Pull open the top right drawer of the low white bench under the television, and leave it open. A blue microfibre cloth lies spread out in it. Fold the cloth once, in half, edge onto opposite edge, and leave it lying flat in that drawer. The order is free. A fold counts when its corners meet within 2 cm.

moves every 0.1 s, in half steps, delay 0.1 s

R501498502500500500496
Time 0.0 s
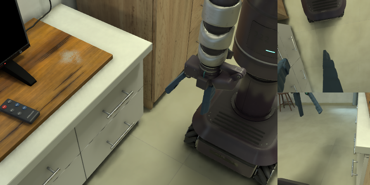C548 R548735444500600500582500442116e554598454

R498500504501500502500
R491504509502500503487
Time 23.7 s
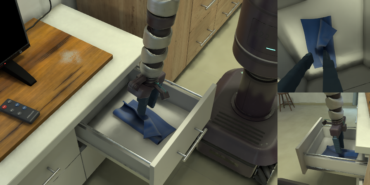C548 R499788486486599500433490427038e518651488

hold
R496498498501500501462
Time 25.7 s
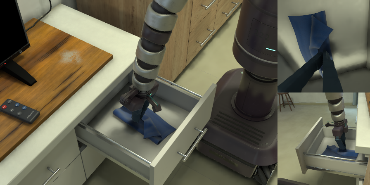C548 R494796483487599509431498428000e518660482

R535500528500500503500
R539498526499500501500
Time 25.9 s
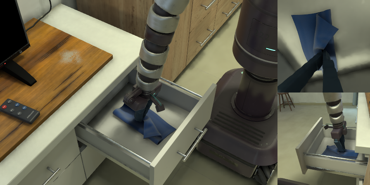C548 R497797486486599509431497428000e519661482

R546500531
R542500529500500500500
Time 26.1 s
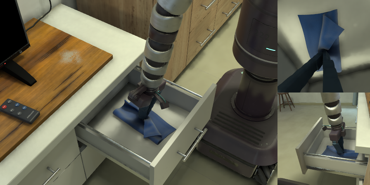C548 R501797489486599508431496428000e522661482

R539496529501500499500
R533490523
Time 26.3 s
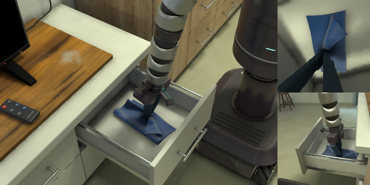C548 R505798492486599508431496428000e525661484

R524478510500500497500
R509458495
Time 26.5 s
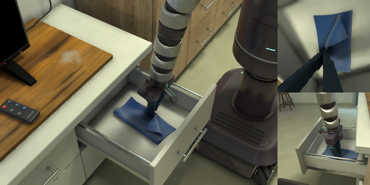C548 R509797495487599508431496428000e528660485

R498448483500498494500
R496454482499498493500e471458516
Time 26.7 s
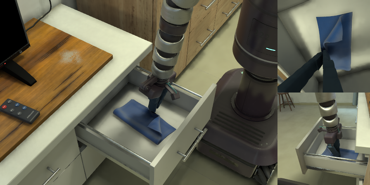C548 R510793495487599507431496428000e529656487

R497466489499498493500e470470515
R499482496
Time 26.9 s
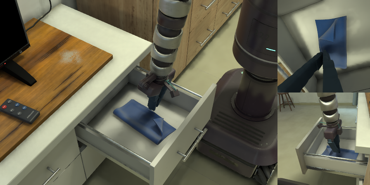C548 R509788493489599507432497427000e527651488

hold
hold
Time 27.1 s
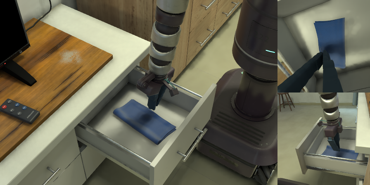C548 R509786492490599506432498427000e525649489

hold
hold
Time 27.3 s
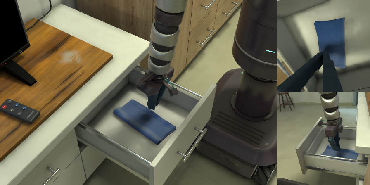C548 R509786492491599506432498427000e524649489

R499486493500500500514
R496472481501500499539e496478493
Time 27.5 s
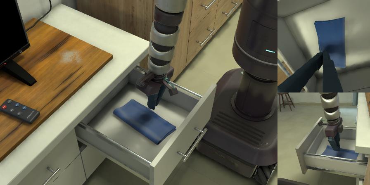C548 R509786492491599506432498427000e524649489

R490454466e489460480
R485438454501500499540
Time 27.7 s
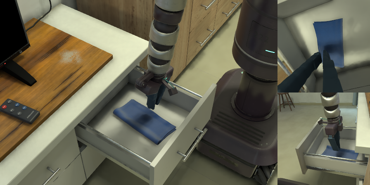C548 R508784490491599507432499427017e524647489

R478422441500500500527
R481420438500500497524
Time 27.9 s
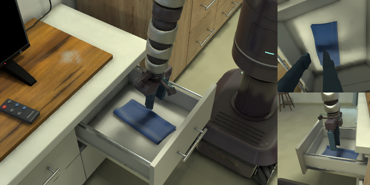C548 R506778485491599507432499427056e523641485

R481422441
R482430443
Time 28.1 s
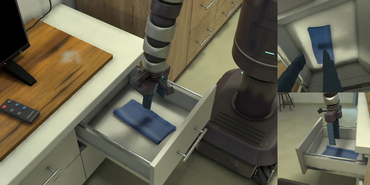C548 R504769478491599508432500427074e523633480

R492450459
R492466471
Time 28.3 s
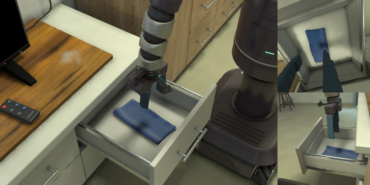C548 R501762472492599507432500427080e524627478

R495480486
hold
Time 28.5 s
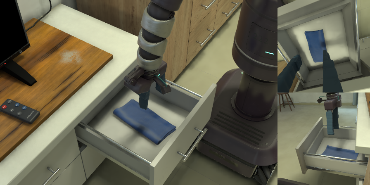C548 R500758469492599507432500427080e525625476

hold
hold
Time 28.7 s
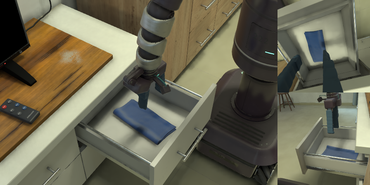C548 R500758468492599507432500427080e525624475

hold
hold
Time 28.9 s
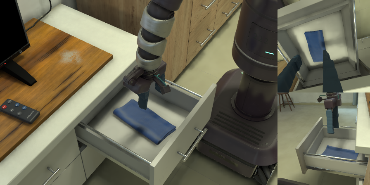C548 R500758468492599507432500427080e525624475

hold
hold
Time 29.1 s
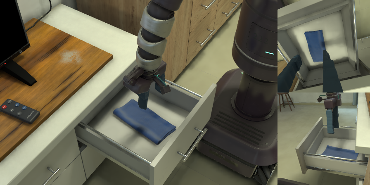C548 R500758468492599507432500427080e525624475

hold
hold
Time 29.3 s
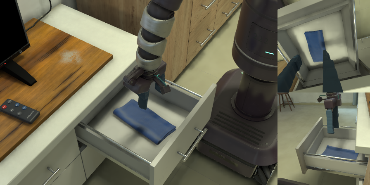C548 R500758468492599507432500427080e525624475

done
